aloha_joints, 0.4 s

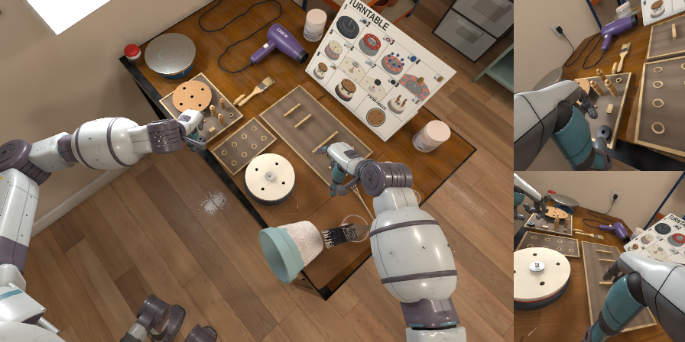R joints 131 51 -99 87 109 -49 -10, 849 -210 854, -12 13 -98, 74 68 0, 85, tips 21 -14 152, 21 130 153, 9 54 93. L joints 95 51 -62 114 38 -92 75, 767 239 786, 0 0 -100, -92 -38 0, 24, tips 24 -27 133, 25 -89 135, 8 -54 93. Torso joints 281. Base. Camera 481 -184 1695, 29 18 -94, 51 -86 -1
[1.663, 0.888, -1.076, 1.997, 0.661, -1.614, 1.316, 0.20, 0.024, -0.027, 0.133, 0.025, -0.089, 0.135, 0.008, -0.054, 0.093, 2.283, 0.889, -1.732, 1.523, 1.903, -0.861, -0.171, 0.71, 0.021, -0.014, 0.152, 0.021, 0.130, 0.153, 0.009, 0.054, 0.093, 0.281, 0.000, 0.000, 0.000]

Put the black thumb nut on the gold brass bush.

[1.650, 0.886, -1.080, 1.995, 0.648, -1.604, 1.321, 0.21, 0.024, -0.027, 0.133, 0.025, -0.089, 0.135, 0.008, -0.054, 0.093, 2.283, 0.889, -1.732, 1.523, 1.902, -0.861, -0.171, 0.71, 0.022, -0.013, 0.152, 0.021, 0.130, 0.153, 0.009, 0.054, 0.093, 0.281, 0.000, 0.000, 0.000]
